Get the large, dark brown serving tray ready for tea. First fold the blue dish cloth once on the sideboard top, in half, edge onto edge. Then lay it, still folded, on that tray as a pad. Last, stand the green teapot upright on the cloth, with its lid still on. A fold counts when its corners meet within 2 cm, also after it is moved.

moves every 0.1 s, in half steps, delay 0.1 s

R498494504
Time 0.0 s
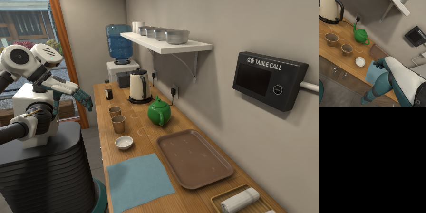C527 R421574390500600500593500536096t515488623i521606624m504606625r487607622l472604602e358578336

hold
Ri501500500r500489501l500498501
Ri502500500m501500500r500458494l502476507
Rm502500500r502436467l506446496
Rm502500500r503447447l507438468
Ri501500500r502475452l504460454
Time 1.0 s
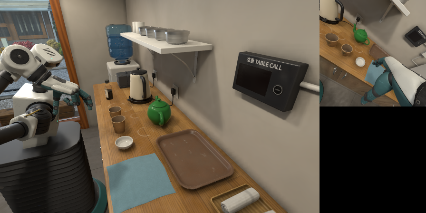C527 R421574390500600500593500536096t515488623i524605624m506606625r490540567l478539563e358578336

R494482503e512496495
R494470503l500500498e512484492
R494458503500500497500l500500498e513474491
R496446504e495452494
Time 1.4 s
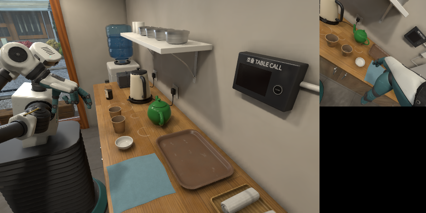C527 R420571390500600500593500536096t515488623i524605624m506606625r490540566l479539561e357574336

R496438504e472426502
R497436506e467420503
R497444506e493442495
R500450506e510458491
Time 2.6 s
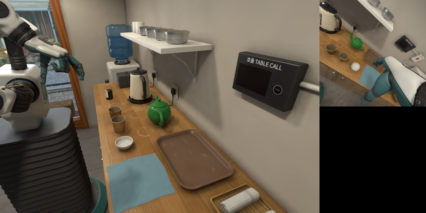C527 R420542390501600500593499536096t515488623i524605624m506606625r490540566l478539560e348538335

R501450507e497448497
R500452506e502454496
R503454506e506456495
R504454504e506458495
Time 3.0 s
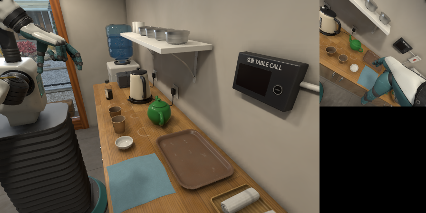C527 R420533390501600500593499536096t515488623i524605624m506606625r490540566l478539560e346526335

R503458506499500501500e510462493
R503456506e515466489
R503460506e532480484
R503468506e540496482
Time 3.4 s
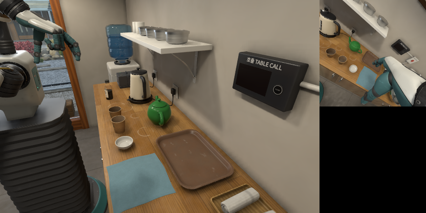C527 R420525390501600500593500536096t515488623i524605624m506606625r490540566l478539560e347517334

R504480507e532502487
hold
hold
hold
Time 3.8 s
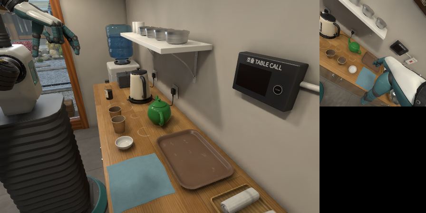C527 R421523390500600500593500536096t515488623i524605624m506606625r490540566l478539560e350517333

hold
hold
hold
R504494504501500501500
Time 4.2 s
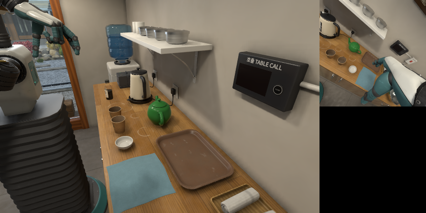C527 R421523390501600500593500536096t515488623i524605624m506606625r490540566l478539560e350517333

R513494502
R526494498504502502500
R540496493506504503500
R556500487507506505500
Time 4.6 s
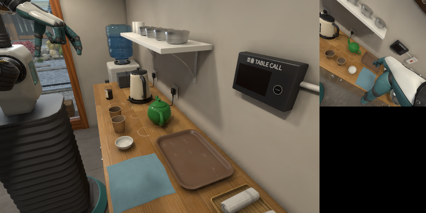C527 R425523389499600503594500535096t515488623i524605624m506606625r490540566l478539560e355519332

R570508482508508506500
R580520478511510509500
R587534477511512512500
R593548474511516515500
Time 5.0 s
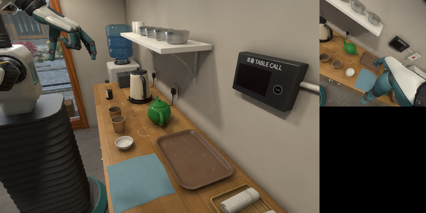C527 R439527384493599510596503529096t515488623i524605624m506606625r490540566l478539560e370528332

R592562473511518517500e580568516
R587578474511520520500e583578522
R580590475509520524500e571582524
R570600479507520526500e560578526
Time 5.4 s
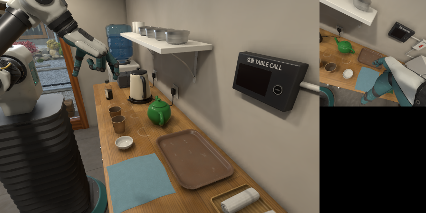C527 R456543378481596520597516517096t515488623i524605624m506606625r490540566l478539560e385543336

R557600482506518524500e547570527
R543594488503516521500e537562526
R530580491502512520500e527554524
R519564496501510516500e519542518
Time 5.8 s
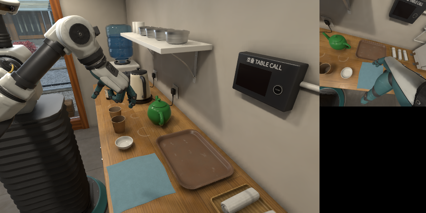C527 R466562375468591527595531507096t515488623i524605624m506606625r490540566l478539560e394556341

R509542498500506511500e511526512
R503520500e504514504
R500502500
hold
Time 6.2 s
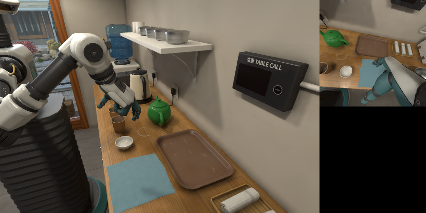C527 R467568375464589527593536505096t515488623i524605624m506606625r490540566l478539560e395560343

hold
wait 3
R496492504500502500500
hold
hold
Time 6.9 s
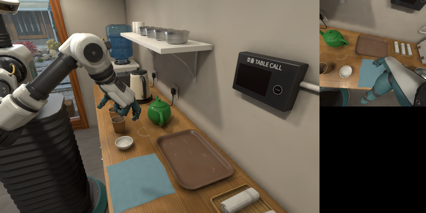C527 R467568375464589528593536504096t515488623i524605624m506606625r490540566l478539560e395559343

hold
R523518490490520495500t500508501i500489501m500492500
R546540476482540492500t500512501i500485501m500488500
R561554468476550489500t500513501i500486500m500488500
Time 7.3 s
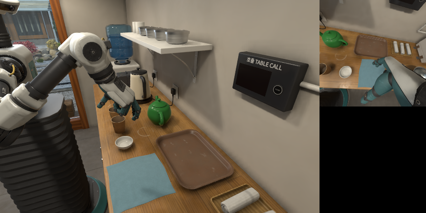C527 R470570373468591527594534495094t515492624i524599626m506602625r490540566l478539560e397563345

R562554467475552488500t500512500i500489500m500488500
R562554467475552488500t500513500i500488500m500488500
R561554468476552489500t500513500i500487500m500488500
R559554470475552491500t500513500i500488500m500488500
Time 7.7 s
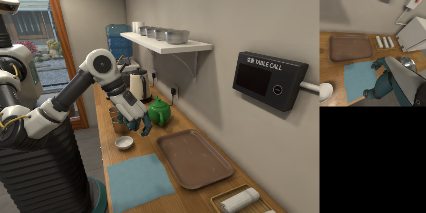C527 R483581366484596521588524458062t515508624i524583625m506587625r490540566l478539560e405578359

R559556470474554489500t500511500i500488500m500488500
R559556470474554489500t500510500i500489500m500488500
R559556467474554489500t500509500i500495500m500489500
R561558468474552489500t500508500i500497500m500495500
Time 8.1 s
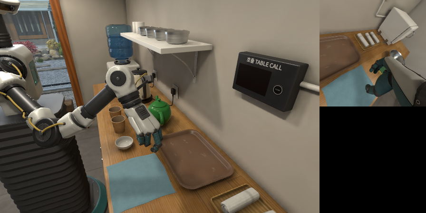C527 R496593359496600509567510427034t515521624i524568625m506572625r490540566l478539560e414586378

R558562471475550488500t500503500i500499500m500496500
R549570476481542491500t500499500m500499500
R536576483487532495500t500504499i500496499m500496499r500500499l501500499
R520582489497518500500t500501500i500499500m500499500
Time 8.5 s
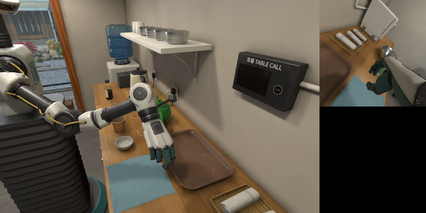C527 R507607353502600495541495409027t515525624i524567625m506567625r490540566l478539560e420585391

R507578496504508502500t500505499i500498499m500498499
R499550499t500500501i500502500m500501500
R496518501
hold
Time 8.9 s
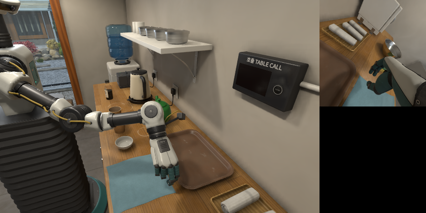C527 R509620351501600497536497407022t515528624i524565625m506566625r490540566l479539559e421585393

Rt500499500
R497496503
R500518503503498500500
R507556505507496502500
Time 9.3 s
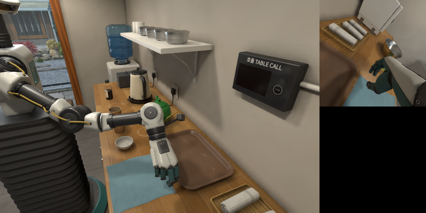C527 R509620351501600497536496407024t515527625i524566625m506566625r490540566l479539559e421585393

R507574505508496503500
R504562504507498502500
R499536501
hold
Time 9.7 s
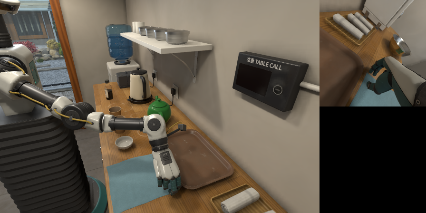C527 R511634352499600502538502407024t515527625i524566625m506566625r490540566l479539559e423581396

hold
hold
hold
R496502501
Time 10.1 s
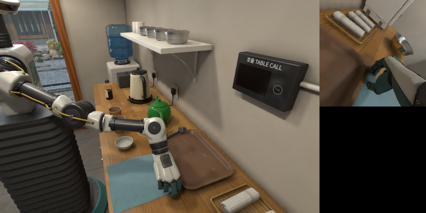C527 R511634352499600502538502408025t515527625i524566625m506566625r490540566l479539559e423581396

R496504501t500501500
hold
hold
Rt501506500i500497501m500496501
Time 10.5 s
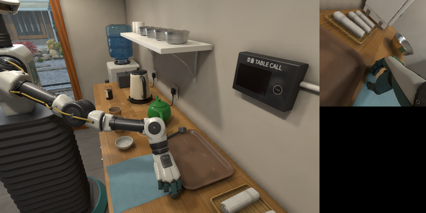C527 R511634352500600502538502407025t514527625i524567625m506566625r490540566l479539559e423580396

hold
R493504501i500496500m500495500
Rt500506500i500494500m500494500
Rt500505500i500493500m500494500
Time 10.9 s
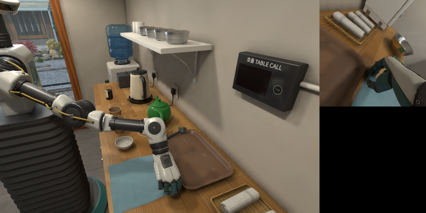C527 R511634352500600502538501407015t515532625i524564626m506561626r490540566l479539559e423581396

Rt500505500m500495500
Rt500506499i500493499m500494499
Rt500506500i500492499m500494500
Ri500492499m500495500
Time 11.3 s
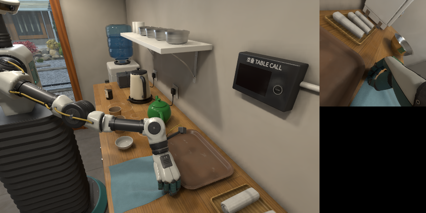C527 R511634352500600501538501407002t515538624i524557626m506554625r490540566l479539559e423581396

Rt500504500i499493499m500495500
Rt500507499i499494499m500494499
Ri499494499
Rt500502499i499494499m500498499
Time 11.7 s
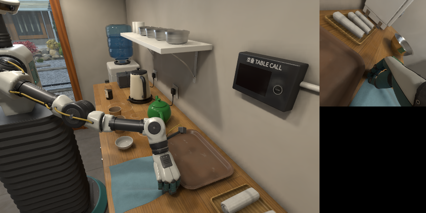C527 R511634352500600501538501407000t515539626i524552626m506552627r490540566l479539559e423581396

Rt501510497m500494497
Rt502517494i497493497m499491496r500500497l500500498
Rt502522492i497491496m499489495
Rr500500497l501500497
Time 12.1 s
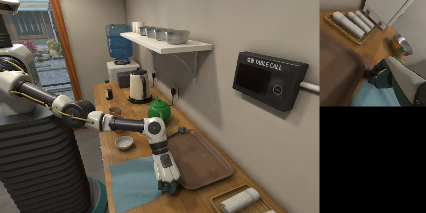C527 R511634352500600501538501407000t515540625i524551626m506552626r490540564l479539558e423581396

Rm499489494r500500497
Rl501501497
Rr500500497
Rr500501497l500500498
Rl500500498
R494500505497500500500r500501497l500500498
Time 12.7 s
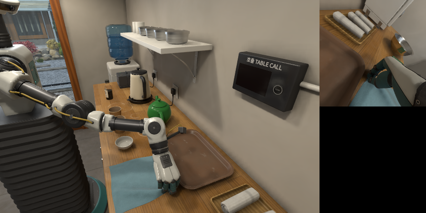C527 R511634352500600501538501407000t515540625i524551626m507552626r490540559l479540554e423581396

R488490508494500497500l500501498
R482478513492500497500r500501498
R478468518487500495500l500501499
R476462530487500495500r500501499l500501499
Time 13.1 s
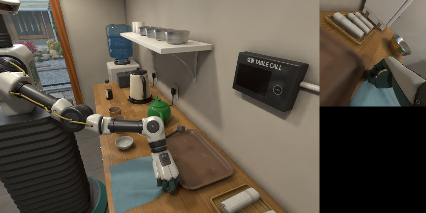C527 R509632353501600497538497408000t515540625i524551626m507552626r490541557l478541552e419589394

R474464546487500495500r500502499
R474466557487500495500
R473468563487500495500
R475470564489500494500
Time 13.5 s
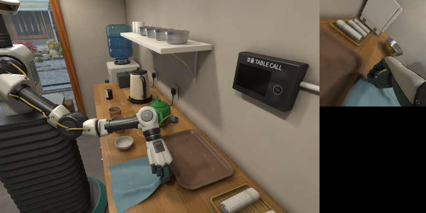C527 R505626362505599488538487408000t515540625i524551626m507552626r490543556l478541551e413597397

R475470564489500494500r499500500
R478476550492500497500
R488484528
hold
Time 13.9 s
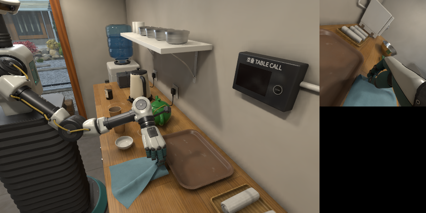C527 R501621373508598481537480409000t515540625i524551626m507552626r490543556l478541551e410602402

R500498500500500500500
R499498499
hold
R497494506497500497500
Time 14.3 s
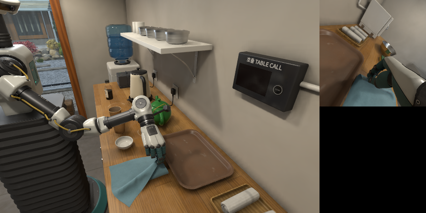C527 R501621373508598481537480409000t515540625i524551626m507552626r490543556l478541551e410602402

R492496524493496487500
R488500543488492475500
R484508556483490470500
R485516557481492471500
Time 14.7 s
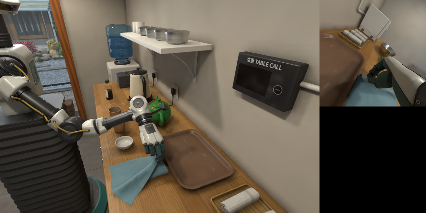C527 R501621378519595476537471412000t515540625i524551626m507552626r490543556l478541551e404608405

R487524550482496478500
R490532542484498485500
R493536537485500489500
R495534530488502492500
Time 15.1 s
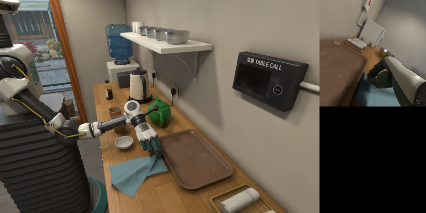C527 R499627387532588466535455418000t515540625i524551626m507552626r490543556l478541551e397614411

R495518518492502494500
R497506508
hold
R496502501
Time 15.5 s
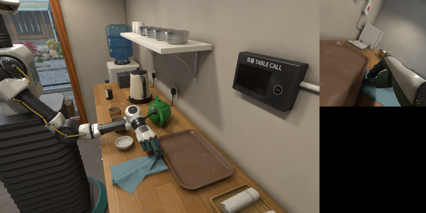C527 R499630390535585461532450420000t515540625i524551626m507552626r490543556l478541551e396615414

hold
hold
hold
R497496506
R498496510
